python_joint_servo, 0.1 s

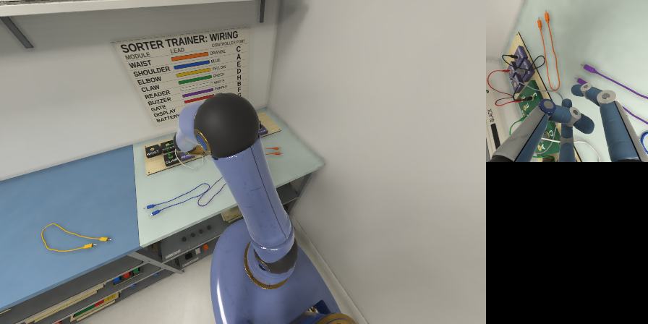R joints -23 19 -7 117 -49 55 -57, 485 -39 101, 19 -62 -76, -22 73 -65, 25, tips 0 28 102, 15 8 146, -15 8 147. Torso joints 454. Base. Camera 9 117 654, 57 -28 -77, -44 -90 0
arm.servo_j([-0.406, 0.335, -0.124, 2.042, -0.847, 0.964, -1.000])
arm.gripper.move(0.025)
arm.move_thumb(0.000, 0.028, 0.102)
arm.move_index(0.015, 0.008, 0.146)
arm.move_middle(-0.015, 0.008, 0.147)
torso.move(0.454)
base.move(0.000, 0.000, 0.000)

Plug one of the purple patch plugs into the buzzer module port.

arm.servo_j([-0.506, 0.348, -0.124, 2.184, -1.037, 0.909, -0.810])
arm.move_middle(-0.016, 0.009, 0.147)
